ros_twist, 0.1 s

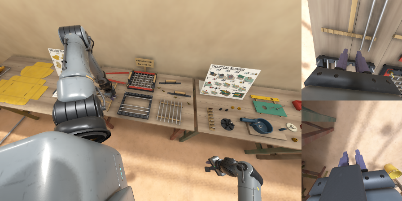R 554 -129 875, 0 0 -100, 0 -100 0, 24. L 43 652 903, 0 1 -100, 53 85 1, 26. Base. Head 68 60. Camera 185 62 1709, 19 46 -87, 93 -37 0

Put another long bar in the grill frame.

right_twist: {linear: {x: 0.000, y: 0.000, z: 0.000}, angular: {x: 0.00, y: 0.00, z: 0.00}}
right_gripper: {position: 0.024}
left_twist: {linear: {x: -0.153, y: 0.159, z: -0.003}, angular: {x: -0.01, y: 0.00, z: 0.04}}
left_gripper: {position: 0.023}
cmd_vel: {linear: {x: 0.000, y: 0.000}, angular: {z: 0.00}}
head: {pan: 0.00, tilt: 0.00}
